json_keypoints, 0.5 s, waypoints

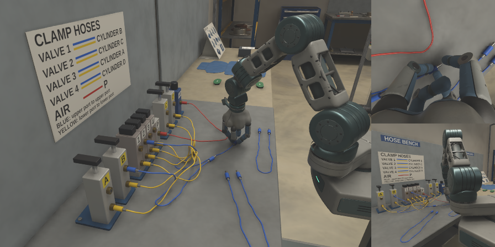R 442 -156 23, -3 -21 -98, -99 15 0, 5, tips 0 -12 158, 41 0 158, 0 12 158, 23 0 99. Base. Camera 407 831 606, 22 -86 -46, -97 -24 -1
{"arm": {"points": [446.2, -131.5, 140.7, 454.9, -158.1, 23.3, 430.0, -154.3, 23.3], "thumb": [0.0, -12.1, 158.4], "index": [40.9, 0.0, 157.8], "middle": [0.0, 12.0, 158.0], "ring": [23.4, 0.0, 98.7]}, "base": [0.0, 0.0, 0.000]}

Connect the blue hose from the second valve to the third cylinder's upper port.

{"arm": {"points": [444.4, -168.3, 139.9, 454.2, -193.1, 22.5, 434.2, -192.8, 22.5], "thumb": [0.0, -10.1, 157.0], "index": [40.4, 0.0, 157.6], "middle": [0.0, 9.3, 157.0], "ring": [23.4, 0.0, 99.0]}}
